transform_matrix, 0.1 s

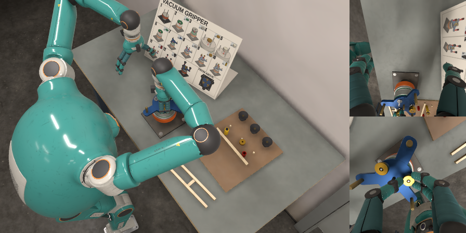R 385 -24 148, 0 0 -100, -43 -90 0, 15, tips 0 -17 145, 12 15 146, -12 16 146. L 385 218 164, -1 0 -100, 100 9 -1, 126, tips 0 84 140, 12 -83 141, -12 -83 141. Base. Camera 63 -672 1284, 25 44 -86, 87 -50 0
right matrix: 0.903 -0.429 -0.002 0.385 -0.429 -0.903 -0.001 -0.024 -0.002 0.002 -1.000 0.148; gripper: 0.015; thumb: 0.000 -0.017 0.145; index: 0.012 0.015 0.146; middle: -0.012 0.016 0.146
left matrix: -0.087 0.996 -0.010 0.385 0.996 0.087 0.001 0.218 0.002 -0.010 -1.000 0.164; gripper: 0.126; thumb: 0.000 0.084 0.140; index: 0.012 -0.083 0.141; middle: -0.012 -0.083 0.141
base: 0.000 0.000 0.000

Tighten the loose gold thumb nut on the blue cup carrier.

right matrix: 0.767 -0.642 -0.003 0.385 -0.642 -0.767 0.000 -0.024 -0.002 0.002 -1.000 0.148; gripper: 0.000; thumb: 0.000 0.009 0.132; index: 0.012 -0.004 0.138; middle: -0.012 -0.005 0.137
left matrix: -0.086 0.996 -0.010 0.384 0.996 0.086 0.001 0.218 0.002 -0.009 -1.000 0.164; thumb: 0.000 0.084 0.141; index: 0.012 -0.082 0.142; middle: -0.012 -0.083 0.142
